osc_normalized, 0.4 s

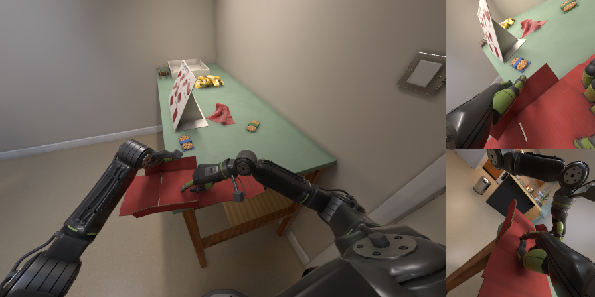R 461 -96 858, 27 21 -94, 33 89 30, 0, tips 33 78 95, 29 109 122, 5 41 64, -10 37 59, -22 37 54. L 566 2 888, 0 0 -100, -94 34 0, 0, tips 65 -96 79, 23 -82 105, 5 -84 111, -14 -79 106, -31 -69 91. Base. Camera 100 -35 1371, 69 -30 -66, -40 -92 0

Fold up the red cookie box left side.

[0.002, -0.001, 0.001, 0.000, 0.000, 0.000, 1.00, 0.000, 0.000, 0.000, 0.000, 0.000, 0.000, 0.000, 0.000, 0.000, 0.000, 0.000, 0.000, 0.000, 0.000, 0.000, -0.049, -0.004, 0.026, 0.053, -0.017, -0.033, 1.00, 0.000, 0.000, 0.000, -0.002, 0.007, 0.000, 0.000, 0.000, 0.000, 0.000, 0.000, 0.000, 0.000, 0.000, 0.000, 0.000, 0.000, 0.000]
